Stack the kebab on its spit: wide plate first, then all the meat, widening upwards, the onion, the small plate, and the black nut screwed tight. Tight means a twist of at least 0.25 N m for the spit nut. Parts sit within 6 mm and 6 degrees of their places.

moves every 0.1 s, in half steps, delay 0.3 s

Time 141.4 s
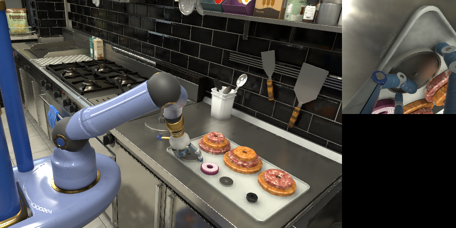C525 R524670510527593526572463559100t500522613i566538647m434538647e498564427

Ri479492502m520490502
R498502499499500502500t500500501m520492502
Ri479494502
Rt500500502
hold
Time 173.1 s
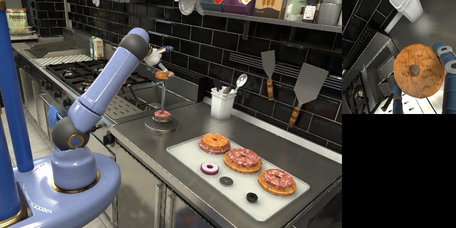C525 R500595589554567550461573445137t500388626i563535649m459520647e472547477

R501500498
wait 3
R497514496
R498530495
R497542496
R497546501
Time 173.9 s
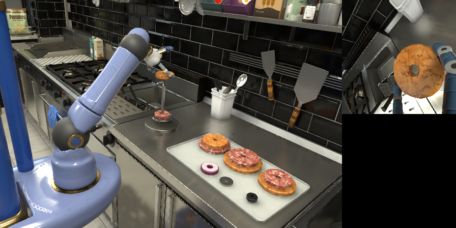C525 R500595589554567551461574445137t500388626i563535649m459520647e472547477

R499546502
R502544501
R503546499e514516509
R500552500
R501572498
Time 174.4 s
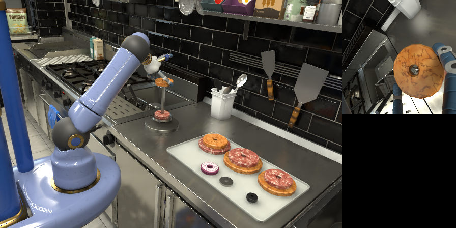C525 R500607589554567551461574445137t500388626i563535649m459520647e473549479

R500590496
R499600497e519536525
R498598499e522542528
R499586502e516540526
R499570502e511534523
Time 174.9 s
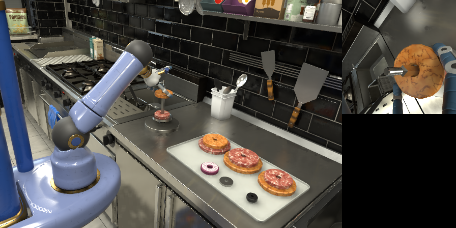C525 R500623589554567551461574445137t500388626i563535649m459520647e476553482

R498546499
R499526497
R498512499
hold
R500498500
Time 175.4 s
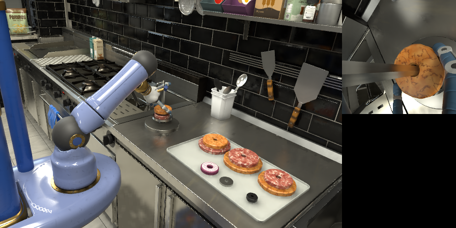C525 R500644589554567551461574445137t500388626i563535649m459520647e480563488

hold
hold
hold
Ri509505498m488507500
Ri514508494m481511499
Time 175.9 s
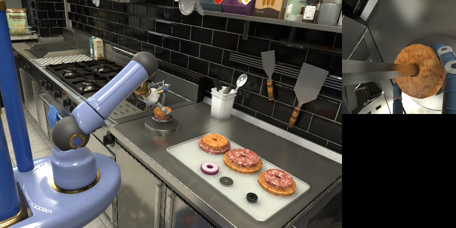C525 R499645589554567551461574445137t500388626i563535649m459520647e480563488

Ri519510490m481510498
Ri515509491m493505499
Ri508506495m505499500
Ri502502499m509498501
hold
Ri499500501m504499500
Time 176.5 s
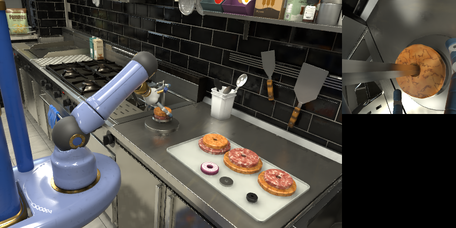C525 R499645589554567551461574445142t500388626i582546640m442530646e480563488

hold
Ri499500500
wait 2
R486494484
R468488465
R453488450
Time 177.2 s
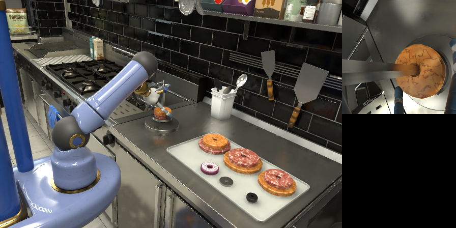C525 R499645589554567551461574445142t500388626i582547640m451528647e480563488

R443494443e488468479
R441496433e488466474
R448496424497502501500e484462468
R476496413497506501500e487460458
R508498406497510501500e492462447
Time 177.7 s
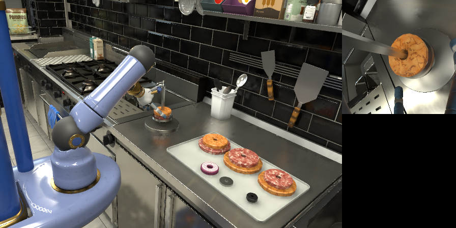C525 R489643578554567551461574445142t500388626i582547640m451528647e477555483

R547502407497514501500e502466441
R576502417500516500500e509476440
R595504424500518500500e513482442
R601504429498520499500e513488446
R607504432498522499500e515494452
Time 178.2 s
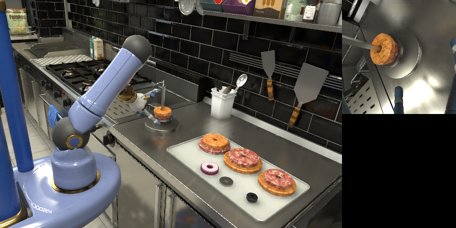C525 R490642555558567547457573448142t500388626i582547640m451528647e476546469

R612502435500522500500e514496453
R611500436500524500500e513498460
R606500438500524500500e514502467
R603502435500524500500e516506468
R606504429498526499500e518510469
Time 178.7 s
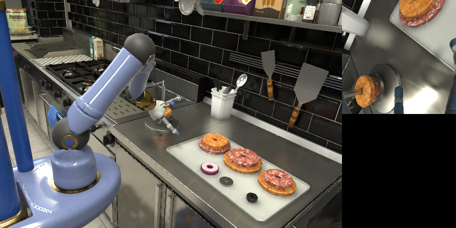C525 R517643536565567536448573456142t500388626i582547640m451528647e480544456

R605504431500526500500
R606504434500526500500
R603502435501526498500
R602504432499526497500e527522482
R604502433498524499500e529526481
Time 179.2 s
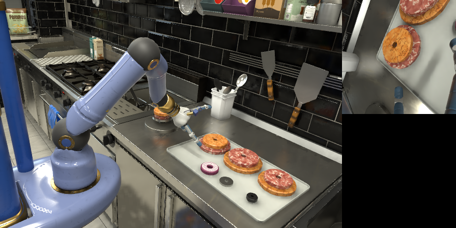C525 R544644518571568520439573469142t500388626i582547640m451528647e484546448

R606500434500524500500e528526483
R604500437501524498500e528530489
R601502438501524498500e530534493
R602502436501522498500e530538493
R604498433501520498500e531540491
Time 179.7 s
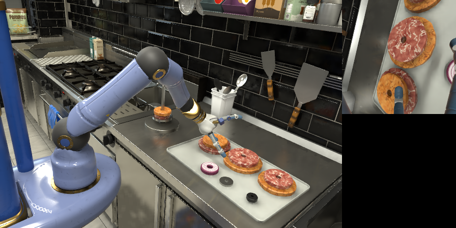C525 R571645499573568503433573484142t500388626i582547640m451528647e491553444

R602498432499518497500e533544492
R604498433498518499500e533550492
R602502436500516500500e536560495
R599504439501514498500e534564499
R580502450e527554500
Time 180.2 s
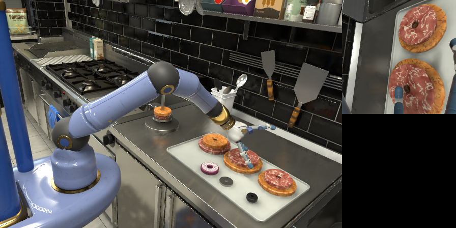C525 R598645481573568489432573496142t500388626i582547640m451528647e500564441

R558500464499504497500e520542501
R531498482
hold
hold
hold
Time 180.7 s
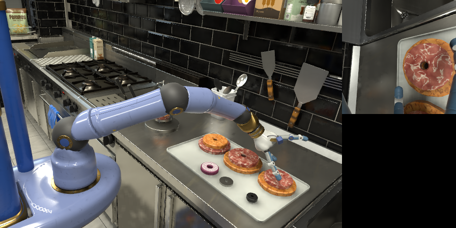C525 R618646467571568483431573502142t500388626i582547640m451528647e507577441

hold
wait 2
R499498502
hold
hold
R500500500
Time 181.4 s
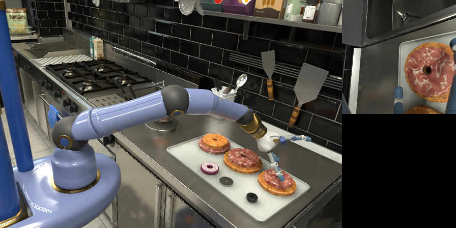C525 R619646467572567483432573502142t500388626i582547640m451528647e506577441

hold
R500512500
R501530498
R501544498
R500544500
R497534501
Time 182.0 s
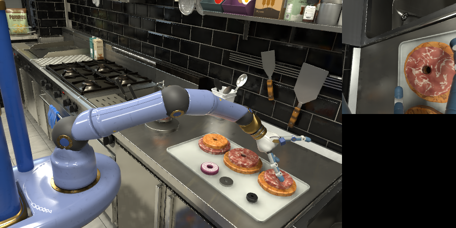C525 R619649467572567483432573502142t500388626i582547640m451528647e507578441

R496526500
R497516501
hold
hold
hold
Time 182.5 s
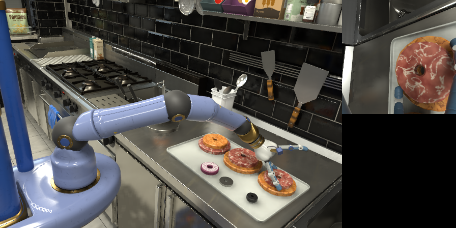C525 R618657468572567483432573502142t500388626i582547640m451528647e508582443

hold
hold
R499500497
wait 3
Ri488493507m510495500
Ri486492507
Ri481489508
Ri481489507m507496500
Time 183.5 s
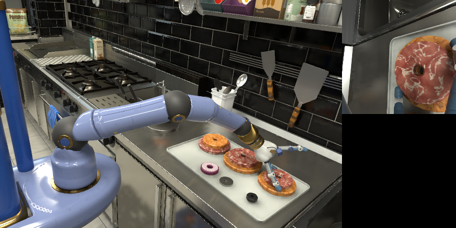C525 R618657467572567483432573502142t500388626i582547640m452527647e508582442

Ri480489506m512496499
Ri479491505m518496498
Ri478493505m523498497
Ri477494505m525501497
Rm526502497
